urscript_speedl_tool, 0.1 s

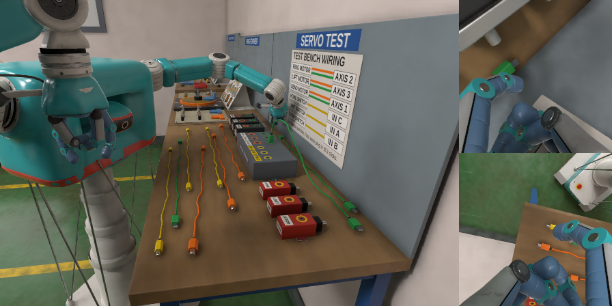R -220 169 372, 0 100 0, 38 0 93, 0, tips 0 26 79, 32 0 123, 0 32 123, 15 0 92. L 239 335 1188, 28 74 62, -49 -44 75, 0, tips 0 -25 79, 25 0 123, 0 -25 123, 15 0 94. Base. Camera 1256, 0 39 92, 100 0 0

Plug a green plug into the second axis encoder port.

speedl(in_tool([0.000, 0.000, 0.000, 0.00, 0.00, 0.00]), a=5) # right
rq_move(255) # right
set_thumb([0.000, 0.000, 0.000]) # right
set_index([0.000, 0.000, 0.000]) # right
set_middle([0.000, 0.000, 0.000]) # right
set_ring([0.000, 0.000, 0.000]) # right
speedl(in_tool([0.006, -0.006, 0.019, 0.00, 0.00, 0.00]), a=5) # left
rq_move(255) # left
set_thumb([0.000, 0.000, 0.000]) # left
set_index([0.000, 0.000, 0.000]) # left
set_middle([0.000, 0.000, 0.000]) # left
set_ring([0.000, 0.000, 0.000]) # left
set_base([0.000, 0.000, 0.00])
